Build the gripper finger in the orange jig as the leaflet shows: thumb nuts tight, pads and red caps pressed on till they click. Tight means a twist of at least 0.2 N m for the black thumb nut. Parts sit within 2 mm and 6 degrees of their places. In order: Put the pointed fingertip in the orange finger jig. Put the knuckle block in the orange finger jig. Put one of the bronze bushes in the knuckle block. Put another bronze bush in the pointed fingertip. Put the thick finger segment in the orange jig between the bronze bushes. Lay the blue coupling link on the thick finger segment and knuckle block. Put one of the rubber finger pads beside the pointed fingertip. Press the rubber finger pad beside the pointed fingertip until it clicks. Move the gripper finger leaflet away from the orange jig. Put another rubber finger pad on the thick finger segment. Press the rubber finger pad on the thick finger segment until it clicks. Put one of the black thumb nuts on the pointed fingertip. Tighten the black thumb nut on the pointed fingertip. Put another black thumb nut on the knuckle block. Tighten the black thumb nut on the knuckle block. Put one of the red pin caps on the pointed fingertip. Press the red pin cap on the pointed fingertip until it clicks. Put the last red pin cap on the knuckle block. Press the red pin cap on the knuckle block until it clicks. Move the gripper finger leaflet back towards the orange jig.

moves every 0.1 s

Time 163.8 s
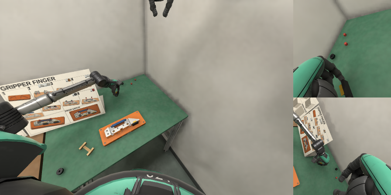C547 R513508354500600500409500542007t516531625i515563625m506543574r490541566l479539559e578502288 L450621380500600501480501402022t515479624i515429625m507455563r490457556l478458551e396560287

L506500478499509499500t501490498i501510498
L506500476499509499500
L508499469499512500500t501491498i501509498
L511500461499514500500
L511499457499515500500
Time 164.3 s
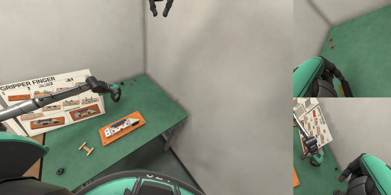C547 R513508354500600500409500542007t516531625i515563625m506543574r490541566l479539559e578502288 L453621366500600500462500407022t515480624i515429625m507455563r490457556l478458551e389556280

L510501460499514499500t501488498i501512497
L508501469500512500500t501486498i501514497
L507501475500509500500t501485497
L507500477499509500500i502514497
L509500472499510499500t501487497i502513497
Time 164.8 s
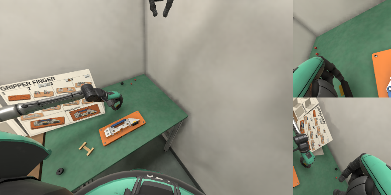C547 R513508354500600500409500542007t516531625i515563625m506543574r490541566l479539559e578502288 L458621350500600500445500417022t515479624i514429625m507455563r490457556l478458551e384551274

L511500463499514500500t501488498i502512497
L513500454500517500500t501489498i502511497
L515498449500519500500t501490498i502510498
L515499448499518500500t501489498i502511498
L513500451499517500500t501485497i502514497
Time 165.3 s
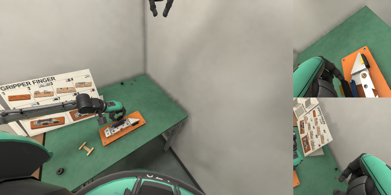C547 R513508354500600500409500542007t516531625i515563625m506543574r490541566l479539559e578502288 L464621328500600500424500435022t515479624i515429625m507455563r490457556l478458551e380544268

L510504461499514500500t501484497i502516496
L506510475500509499500
L503511488499505499500
L501507496
hold
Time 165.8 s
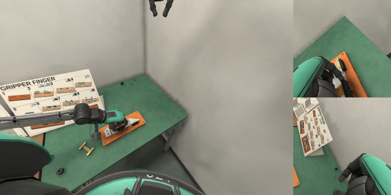C547 R513508354500600500409500542007t516531625i515563625m506543574r490541566l479539559e578502288 L467624316501600500415500447022t515479624i515430625m507455563r490457556l478458551e379542266

Lt500486497i501514497
hold
hold
L501501500t501487498i502513497
L502502500t501488498
